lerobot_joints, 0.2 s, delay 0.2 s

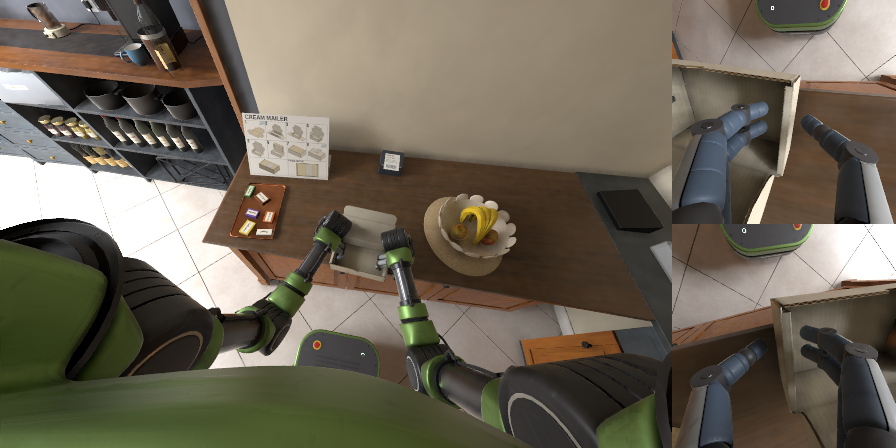R joints -17 0 94 -26 -102 -73, 447 -131 52, 2 22 -97, 7 97 22, 36, tips 0 -27 145, 12 26 147, -12 26 146. L joints -21 4 93 -26 -103 -78, 461 90 73, -2 -23 -97, 8 97 -24, 36, tips 0 27 145, 12 -25 147, -12 -26 146. Torso joints 764. Base. Camera 100 11 924, 50 9 -86, 18 -98 0
{"right_j1.pos": -16.5, "right_j2.pos": -0.1, "right_j3.pos": 93.8, "right_j4.pos": -25.9, "right_j5.pos": -102.4, "right_j6.pos": -72.9, "right_grip.pos": 28, "right_thumb_x.pos": 0.0, "right_thumb_y.pos": -26.8, "right_thumb_z.pos": 145.1, "right_index_x.pos": 11.5, "right_index_y.pos": 25.6, "right_index_z.pos": 146.8, "right_middle_x.pos": -11.5, "right_middle_y.pos": 25.9, "right_middle_z.pos": 146.4, "left_j1.pos": -21.2, "left_j2.pos": 3.5, "left_j3.pos": 93.2, "left_j4.pos": -26.0, "left_j5.pos": -103.3, "left_j6.pos": -77.8, "left_grip.pos": 28, "left_thumb_x.pos": 0.0, "left_thumb_y.pos": 27.3, "left_thumb_z.pos": 145.3, "left_index_x.pos": 11.5, "left_index_y.pos": -25.5, "left_index_z.pos": 146.8, "left_middle_x.pos": -11.5, "left_middle_y.pos": -26.1, "left_middle_z.pos": 146.2, "t1.pos": 764.4, "forward.pos": 0.0, "left.pos": 0.0, "turn_left.pos": 0.0}

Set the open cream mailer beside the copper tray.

{"right_j1.pos": -16.5, "right_j2.pos": -0.1, "right_j3.pos": 93.9, "right_j4.pos": -25.9, "right_j5.pos": -102.4, "right_j6.pos": -72.9, "right_grip.pos": 28, "right_thumb_x.pos": 0.0, "right_thumb_y.pos": -26.9, "right_thumb_z.pos": 145.1, "right_index_x.pos": 11.5, "right_index_y.pos": 26.0, "right_index_z.pos": 146.9, "right_middle_x.pos": -11.5, "right_middle_y.pos": 25.4, "right_middle_z.pos": 146.4, "left_j1.pos": -21.6, "left_j2.pos": 3.8, "left_j3.pos": 89.4, "left_j4.pos": -26.2, "left_j5.pos": -100.7, "left_j6.pos": -76.0, "left_grip.pos": 29, "left_thumb_x.pos": 0.0, "left_thumb_y.pos": 26.7, "left_thumb_z.pos": 145.3, "left_index_x.pos": 11.5, "left_index_y.pos": -25.8, "left_index_z.pos": 146.8, "left_middle_x.pos": -11.5, "left_middle_y.pos": -26.1, "left_middle_z.pos": 146.1, "t1.pos": 764.4, "forward.pos": 0.0, "left.pos": 0.0, "turn_left.pos": 0.0}
